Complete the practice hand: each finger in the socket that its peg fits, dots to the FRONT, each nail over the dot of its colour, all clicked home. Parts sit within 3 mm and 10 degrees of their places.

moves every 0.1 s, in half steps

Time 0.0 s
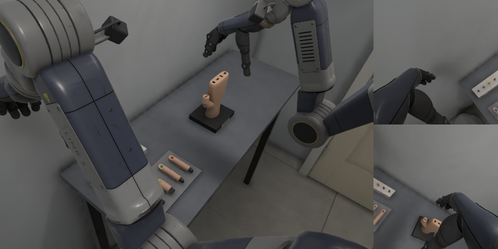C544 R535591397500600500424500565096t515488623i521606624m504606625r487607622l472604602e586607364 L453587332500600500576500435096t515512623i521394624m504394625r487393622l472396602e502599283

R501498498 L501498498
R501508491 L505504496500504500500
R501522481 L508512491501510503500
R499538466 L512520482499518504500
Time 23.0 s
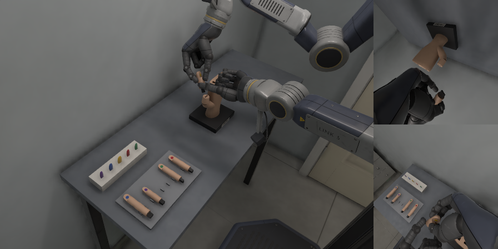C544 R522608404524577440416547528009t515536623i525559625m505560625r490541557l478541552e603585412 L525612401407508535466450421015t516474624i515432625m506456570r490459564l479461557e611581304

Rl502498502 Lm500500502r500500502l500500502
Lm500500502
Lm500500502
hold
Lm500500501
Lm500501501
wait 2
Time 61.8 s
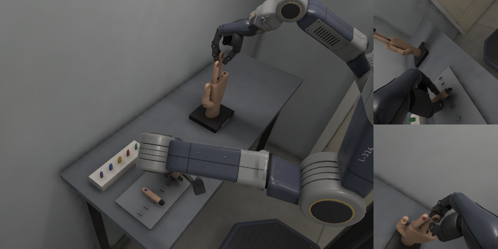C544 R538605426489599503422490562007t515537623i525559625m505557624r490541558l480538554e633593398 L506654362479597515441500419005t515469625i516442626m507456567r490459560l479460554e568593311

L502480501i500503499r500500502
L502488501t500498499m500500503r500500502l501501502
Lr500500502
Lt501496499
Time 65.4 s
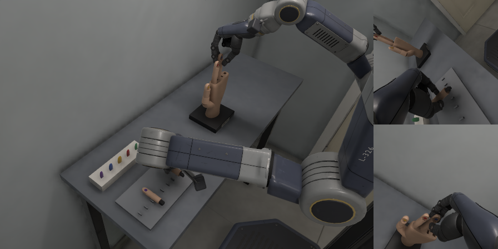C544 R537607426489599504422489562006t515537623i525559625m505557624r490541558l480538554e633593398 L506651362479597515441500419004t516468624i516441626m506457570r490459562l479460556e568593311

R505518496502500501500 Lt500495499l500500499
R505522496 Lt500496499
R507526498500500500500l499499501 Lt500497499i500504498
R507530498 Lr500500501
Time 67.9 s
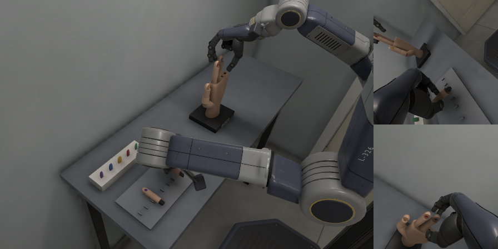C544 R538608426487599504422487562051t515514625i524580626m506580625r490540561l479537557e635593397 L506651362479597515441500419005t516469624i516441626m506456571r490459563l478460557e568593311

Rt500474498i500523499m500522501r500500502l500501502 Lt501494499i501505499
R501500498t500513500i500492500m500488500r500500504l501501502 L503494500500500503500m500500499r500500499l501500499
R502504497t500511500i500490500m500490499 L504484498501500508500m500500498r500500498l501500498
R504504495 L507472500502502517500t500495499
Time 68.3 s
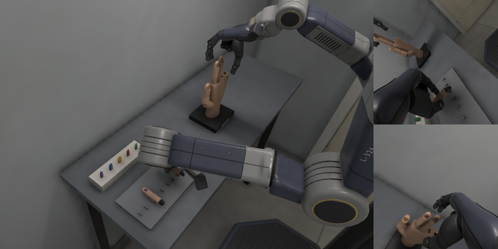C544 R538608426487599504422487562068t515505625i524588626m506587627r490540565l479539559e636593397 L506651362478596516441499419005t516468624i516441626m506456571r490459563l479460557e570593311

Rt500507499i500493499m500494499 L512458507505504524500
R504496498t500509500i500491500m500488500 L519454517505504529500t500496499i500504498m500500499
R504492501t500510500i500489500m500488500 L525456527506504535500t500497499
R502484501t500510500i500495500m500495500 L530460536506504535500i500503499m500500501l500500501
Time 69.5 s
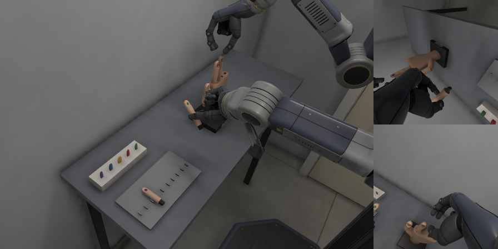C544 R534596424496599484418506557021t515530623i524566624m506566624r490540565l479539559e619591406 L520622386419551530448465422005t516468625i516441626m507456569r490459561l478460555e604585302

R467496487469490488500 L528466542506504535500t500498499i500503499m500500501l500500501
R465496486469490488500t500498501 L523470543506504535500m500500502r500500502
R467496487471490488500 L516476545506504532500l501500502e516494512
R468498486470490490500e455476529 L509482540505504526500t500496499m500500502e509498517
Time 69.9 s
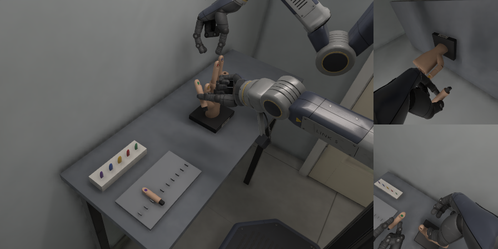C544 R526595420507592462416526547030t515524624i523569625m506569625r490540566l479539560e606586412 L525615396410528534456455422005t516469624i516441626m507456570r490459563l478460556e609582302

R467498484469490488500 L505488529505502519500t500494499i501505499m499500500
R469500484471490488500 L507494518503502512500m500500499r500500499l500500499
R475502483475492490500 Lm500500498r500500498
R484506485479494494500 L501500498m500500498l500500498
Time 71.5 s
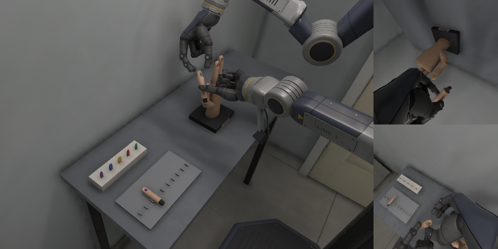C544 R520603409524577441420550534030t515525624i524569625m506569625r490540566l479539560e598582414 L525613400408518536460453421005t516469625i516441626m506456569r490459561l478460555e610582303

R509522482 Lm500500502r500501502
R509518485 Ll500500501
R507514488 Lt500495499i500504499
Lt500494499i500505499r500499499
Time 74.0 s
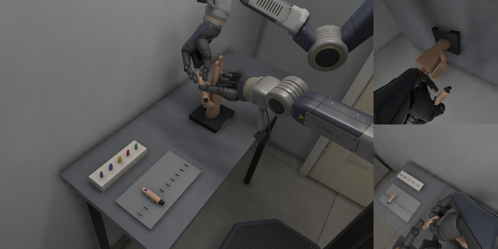C544 R521608405524577441421551534007t514536624i525558625m506559625r490540560l479539555e601584411 L526613400408518536460453421017t515476624i515431626m506456573r490460565l478460558e610582303

Lm500500501l501501501
hold
Li500500499
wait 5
L517496491t500498500
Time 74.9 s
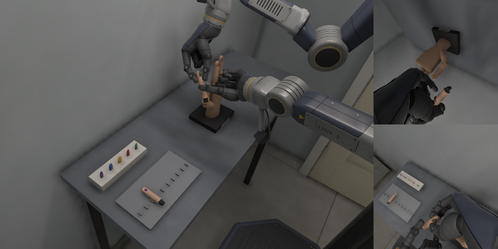C544 R521608405524577441421551534007t514536624i525558625m506559625r490540560l480538554e601584411 L526613400408518536460453421017t515476624i515431625m507456574r491460566l479461559e610582303

L532494482t500495499i501504500m500501498r499500499l500499499
R499494504504502501500 L534496468499500494500t500498500i500501500m500501501r499500500l500500501
R498490509511504506500 L525500454498498486500t500495499i501504499m500500499r500500499l500500499
R511484511517504508500 L503510450496496476500t499500500i499500500m500500501r500500501l500500501
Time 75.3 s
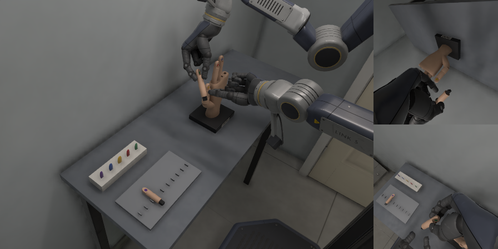C544 R521607406522580444420548537007t514536624i525558625m506559625r490540560l480538554e601584411 L532613394409523536458454422012t516472624i516433625m507457573r490460565l479461559e615578297

R531478512524506508500 L482518448494496468500t500496499i500504499m500500499r500500499l500500499e481510485
R546474513527508511500 L466522446494496465500t500494499i500506499m500500497r500500497l501500497e470518492
R555472514529508512500 L461524445494496465500t500503501i500499501m500500501r500500501l500500501e464522500
R558472517529508512500 L460522447493496467500e466524512
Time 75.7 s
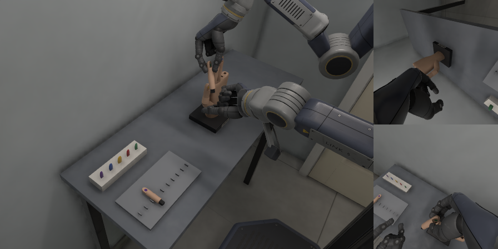C544 R529602410512591460419533549007t514536624i525558625m506559625r490540560l480538554e610588409 L526618382417546532449463422006t515468623i516437624m507457571r490460564l479461557e609581295

R557474518529508512500 L460522447493496467500r500500502l500500502
R552482525531508512500 L459524445494496465500t500502500
R547490531531508512500 L457526444494496465500
R542500537530508510500 L457526441493496467500
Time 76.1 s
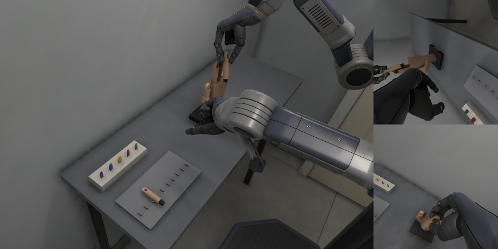C544 R540599417501598482421512560007t514536624i525558625m506559625r490540560l480538554e623592403 L517625370431567527443474422013t515473624i515433626m507457574r490460566l479461559e601586300

R538506539528506509500 L458526443493496467500
R529508535525506510500 L460526444494494465500
R515510529521506509500 L460526444494496465500
R499516524 L460526444493496467500
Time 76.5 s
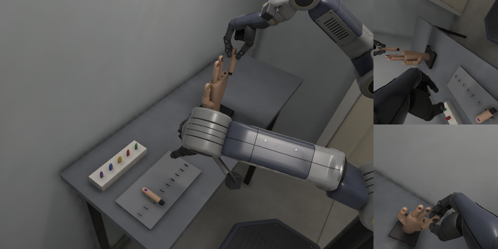C544 R546600426493600501424494564007t514537624i525558625m506559625r490540560l480538554e634593397 L509631357451584522440486421013t515473624i515433626m507457574r490460566l479461559e587592307

R487518523503500502500 L460526444491496465500
R481518518 L461528449493496467500
R480516513 L464530455493496470500
R488508506 L474536465495498476500
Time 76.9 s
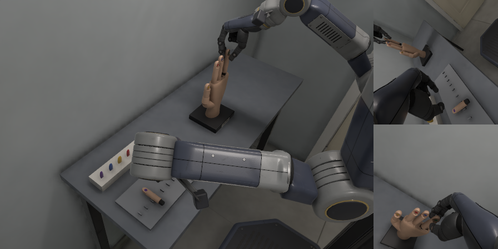C544 R542605430492600502424493564007t514537624i525558625m506559625r490540560l480538554e633593398 L501638346473595517440497420013t515473624i515433626m507457574r490460566l479461559e570593312

L484542475498498486500
L494540485
L498532493498500499500
L500518497
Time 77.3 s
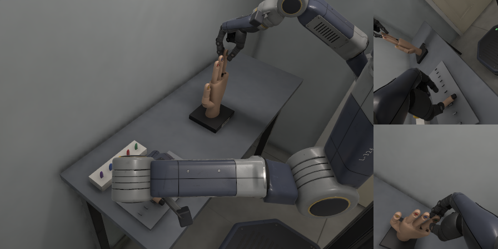C544 R541605430492600502424493564007t514537624i525558625m506559625r490540560l480538554e633593398 L498647342480597516440501420013t515473624i515433626m507457574r490460566l479461559e565593313

hold
L503500500499500502500
hold
L503500500
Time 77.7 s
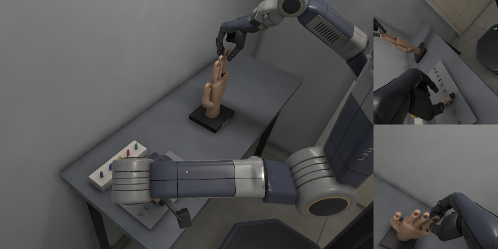C544 R541605430492600502424493564007t514537624i525558625m506559625r490540560l480538554e633593398 L498648342479597515440500420013t515473624i515433626m507457574r490460566l479461559e565593313

R501500498 L503514500
R500500497 L500528500
L500534500
L500534500
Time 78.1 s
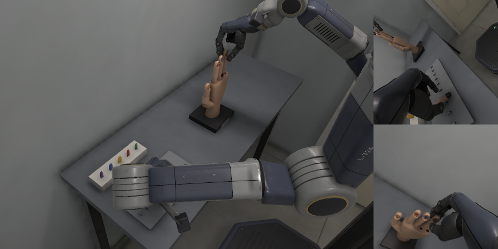C544 R541605430492600502424493564007t514537624i525558625m506559625r490540560l480538554e633593398 L498653342479597515440500420013t515473624i515433626m507457574r490460566l479461559e564593313

L502530501
L503524500
L503514500
hold
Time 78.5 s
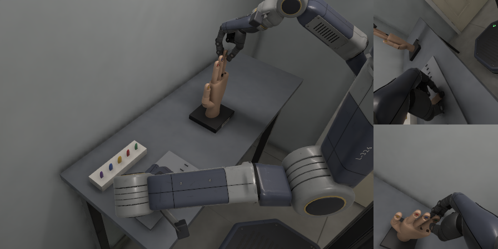C544 R541605430492600502424493564007t514537624i525558625m506559625r490540560l480538554e633593398 L498659342479597515440500420013t515473624i515433626m507457574r490460566l479461559e563593314

hold
Lt500496500i500505500
Lt500495500
Lt500495500i500506500
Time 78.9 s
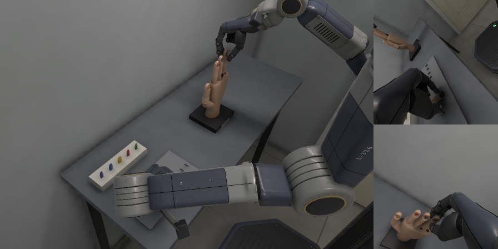C544 R541605430492600502424493564007t514537624i525558625m506559625r490540560l480538554e633593398 L498659342479597515440500420008t515470624i515436626m507457574r490460566l479461559e563593314

R503498500 Lt500496500i501505499
Lt500499500
Lt500494499i501508498m500500498r500500498l500500499
Lm500500497r500500497l501500497
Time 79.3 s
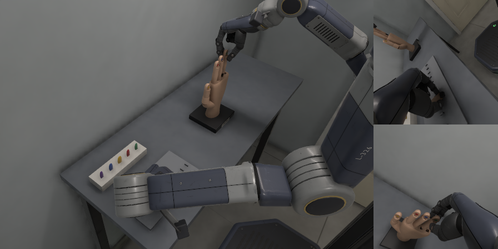C544 R541605430492600502424493564007t514537624i525558625m506559625r490540560l480538554e633593398 L498659342479597515440500420003t515467624i516441625m507457573r490460565l479461559e563593314

R501502498 Lm500500497r500500497
R501506498 Lt501494498i501506498m500500497r500500497l501499497
R501510498 Lt501493498i501507498m500500497r500500497
R500510500 Lm500500497r500500497l500500498
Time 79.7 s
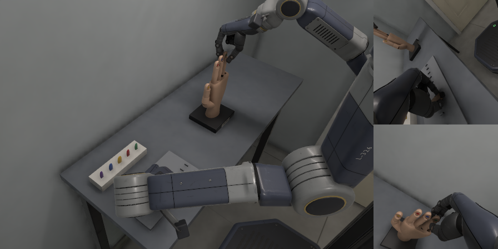C544 R541606430492600502424492564007t514537624i525558625m506559625r490540560l480538554e633593398 L498659342479597515440500420003t515467624i516441625m507456569r490460561l479460555e563593314

R502506501 Lm500500497l500500498
R503504500 L501498498m500500497r500499498
L502490501m500500497l500499498
L502480501t500492498i501507498m500499498r500499498
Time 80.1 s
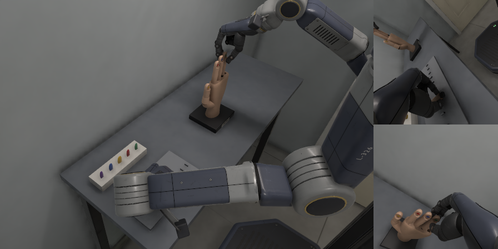C544 R541607430492600502424492564007t513537624i525558625m506559625r490540560l480538554e633593398 L498657342479597515440500420003t515467624i516441625m507456565r490459559l479460553e563593313

L502476501m500499498l500499499
L503476500r500499499l500499499
L503476500
L500480500
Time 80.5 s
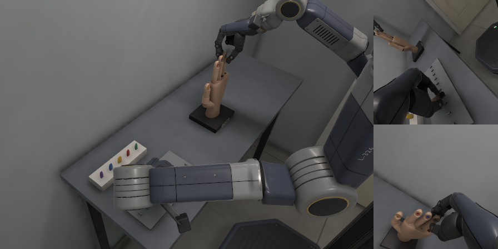C544 R541607430492600502424492564007t513537624i525558625m506559625r490540560l480538554e633593398 L498652342479597515440500420003t515467624i516441625m507455564r490458557l478459552e564593313

L502488501t501494498r499499500
hold
Li501506498m500500501l500500501
Lt501493498i501506498
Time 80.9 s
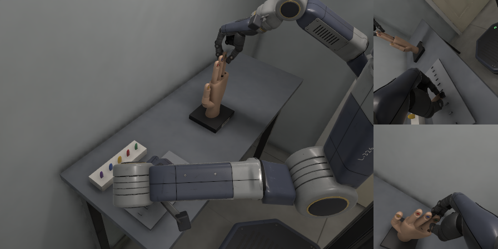C544 R541607430492600502424492564007t513537624i525558625m506559625r490540560l480538554e633593398 L498651342479597515440500420003t515467624i516442625m507455565r490458558l478459552e564593313

Lt501491498i501508498
R504508501 Lm500500499r500500499l501500499
R506514499
R506516499 Lt500493498i501507498
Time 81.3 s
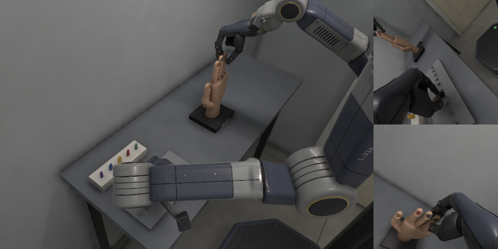C544 R541608430492600503424492564007t513537624i525558625m506559624r490540560l480538554e634593397 L498651342479597515440500420003t515467624i516441626m507455564r490458557l478459552e564593313

R507518498500500500500 Lt500495498i501505498
R507522498 Lt501496499i501504499m499500502r500500501l500500501
R507526498498500499500 L500500500t500497499i500503499m499501503r500501503l500501502
R506528499498500499500l499500500 Lt501495499i501504499m500501504l500501503
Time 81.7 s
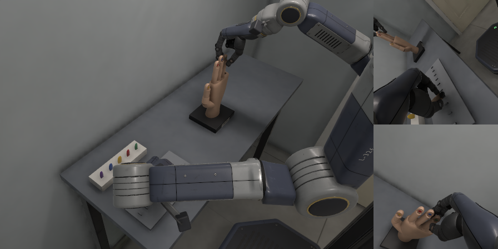C544 R541609430490599503424490564006t513537624i525557625m506558624r490540560l480538554e636593396 L498651342479597515440500420004t515467624i516441626m506456566r490459559l478459553e564593313

R506526499 Lm500500502
R507526498
Rl501500500 Lt500496499
R506516499 Lt500497499i500504499
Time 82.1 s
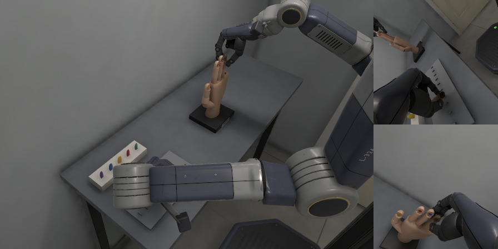C544 R541609430489599503424490564006t513537624i525558625m506559624r490540560l479538554e637593396 L498651342479597515440500420003t515467624i516441626m506456567r490459560l478460554e564593313

R504508501 Lm500500501r500500501l501500501
R503502500 Li500503499
R504498501 Lm500500502r500500501
R506498499500500500500
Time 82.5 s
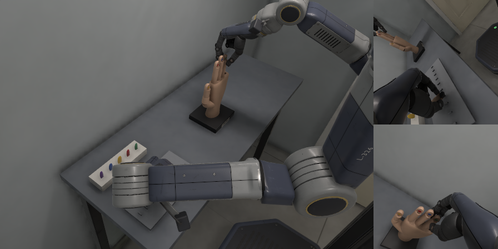C544 R541609430491600502424491564007t513537624i525558625m506559624r490540560l479538554e636594397 L498652342479597515440500420004t515467624i516441626m506456569r490459561l479460555e564593313

Lt501494498i501506498
Lt501492498i501508498m500500498r500500499l500500499
R503498500 Lt501492498m500500497r500499497l500500498
Rt503515495i498491497m500493497 Lt501491498i501508497m500500497
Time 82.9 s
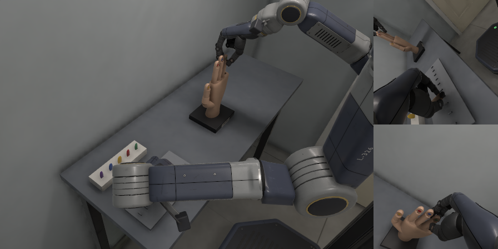C544 R541609430491600503424491564006t514537624i525558625m506559625r490540560l479538554e636593396 L498651342479597515440500420003t515467624i516442626m506456568r490458560l479460554e564593313

Rt501505498i499497499m500498499 Lm500500497r500499497l500499498
Rt500499500i500501500m500501500 Lm500500497l500499498
Rt500498500i500502500m500502500
Rt500497500i500503500m500503500
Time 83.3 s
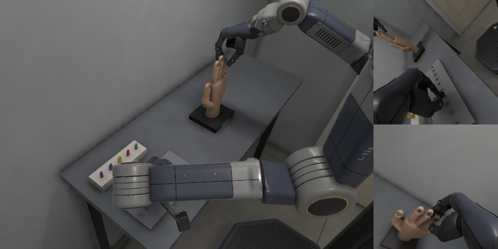C544 R541609430491600503424491564011t514535624i525560626m506561625r490540560l479538554e636593396 L498651342479597515440500420003t515467624i516442625m507456564r490458557l478459552e564593313

Rt500496500i500504500m500504500 Lm500499499r500499499
Rt501488500i499512500m500508500r500500502l500500502
Rt501481500i499518499m500516500
Rt501475500i499523500m500520501l500501504
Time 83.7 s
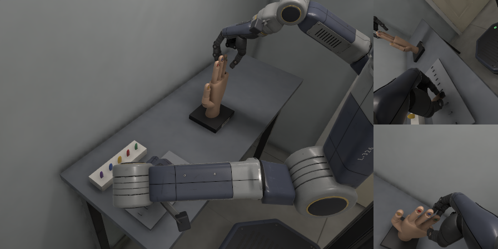C544 R541609430491600503424491564032t514523624i525572625m506570625r490540561l479538556e636593396 L498651342479597515440500420003t515467624i516442625m507455563r490457557l478459552e564593313

Rt501473500i499520500m500524501r500500502
Rt501474499i500526499m500526500r500500502l500501503
R503502500t500516500i500489500m500487499r500500504 L504490501500500503500
R503506500t500512500i500490499m500489499 L506474502503502510500
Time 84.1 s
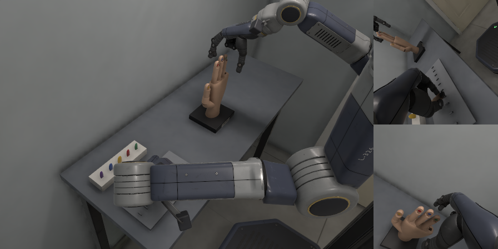C544 R541609430491600503424491564064t515507625i524588627m506585626r490540565l479539560e636593396 L498650342477596516440499420003t515467624i516442625m507455563r490457557l478459552e565593313

Rt500510500i499492499m500490499 L513460510507506518500
R503500500t500505499i500496499m500494499 L522450524509508525500
R503496500t500509500i500488500m500488500 L530450543510508530500
R501492498t500510500i500488500 L539456561512508534500
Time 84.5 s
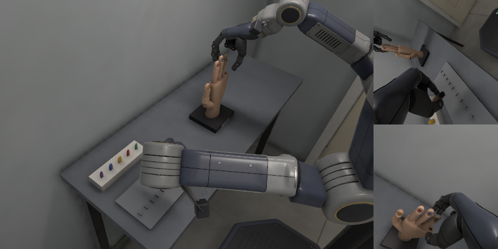C544 R541609430491600503424491564043t515517625i524576625m506573625r490540566l479539560e636593396 L502639350460589523437492423003t515467624i516442625m507455563r490457557l478459552e576593311

R501482498t500509500i500490500m500495500 L543460571513508535500
R503470500t500503500m500498500 L545462573512508534500
R502460501497500500500t500503500i500497500 L546462571512510534500
R500454500496498499500t501506498i499497499m500496499r500500499l500500499 L546464571513510535500e560480475
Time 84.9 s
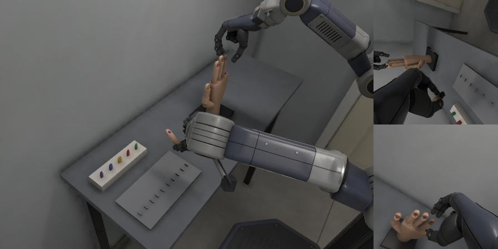C544 R541602430491600501424492564032t515523625i524569625m506569625r490540566l479539560e633593398 L511630367440573534435481426003t516467624i516442625m507455563r490457557l478459552e591590305

R494458498488496496500t500502500i500499500m500499500r500501500l501500500 L545464570513508535500
R485472493479494491500m500501500 L545462570513508535500
R474484488475490490500i500501501r500500501 L545462570512510534500
R465492483472488491500 L542462570512510534500
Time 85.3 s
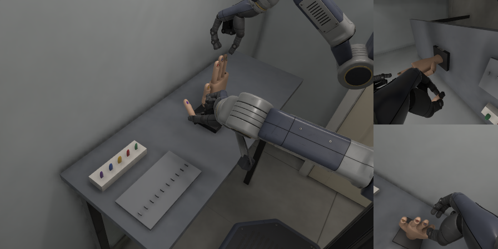C544 R538597428496599488421504561030t515524625i524569625m506569625r490541566l479539560e622592405 L519623381428554543436472428003t516467624i516442625m507455563r490457557l478459552e601586299

R463494482470488490500 L536464568513510533500
R463494479470488490500 L528470565512508530500
R461496478469490491500 L519478557510506526500
R461496478469490491500 L508484542507506520500
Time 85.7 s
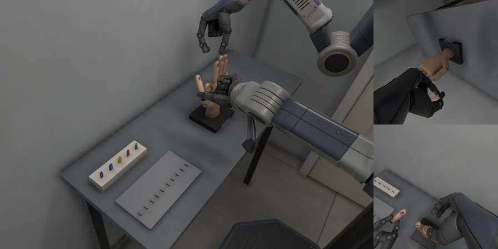C544 R529596422507592462417526549030t515524625i523569626m506570625r490540566l479539560e609588411 L525615397420531551440463429003t516467624i516442625m507455563r490457557l478459552e600586296

R459496478470488490500 L505490524504504511500
R459496478472488491500 L504494508502502504500
R464498478473490492500
R473500479475492493500
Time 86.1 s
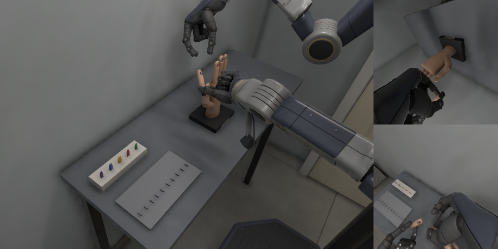C544 R520595417518581445416542534030t515524625i523569626m506570625r490540566l479539560e599582416 L525614399420528553440461430003t516467624i516442625m507455563r490457557l478459552e599586296

R485506481481494495500 L501500498
R495514481
R501514486498500499500
R503506492
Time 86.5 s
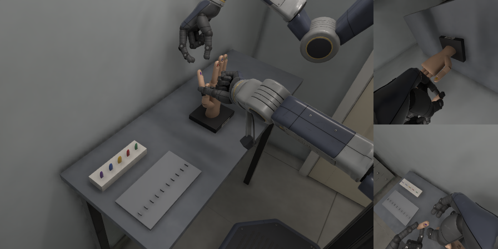C544 R519598413521577440416546529030t515524625i523569626m506570625r490540566l479539560e597581415 L525614399420528553440461430003t516467624i516442625m507455563r490457557l478459552e598586296

Lt499492498m500500499r500500499l500499499
hold
hold
R505514491498502496500
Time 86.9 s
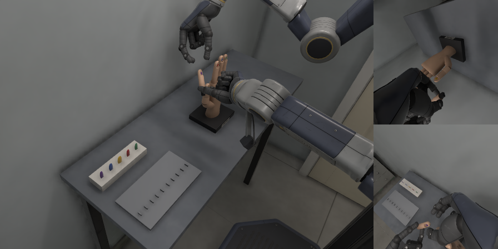C544 R519598413521577440416546529030t515524625i523569626m506570625r490540566l479539560e597581415 L525614399420528553440461430003t514467624i516442625m507455563r490457556l478458551e598586296

R507530480496504492500 Lt502493498i501507498
R508534476495504494500 Lm500500501l501501501
R507530478 Li501506498r500500501
R509526479500502497500 Lt501494498
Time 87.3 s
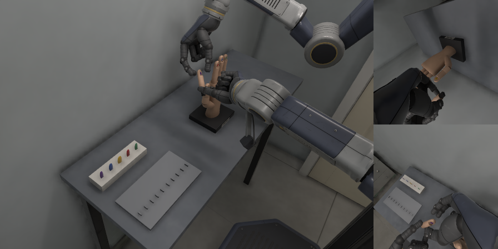C544 R520604409523574437419550530030t515524625i523569626m506570625r490540566l479539560e599583413 L525614399420528553440461430003t515467624i516442625m507455563r490457556l478458551e598586296

R510520480 Lm500501501r500501501l500500501
R507512488500500500500 Lt501493498
Lt501491498i501507498
R501498498 Lr500499499l500500499
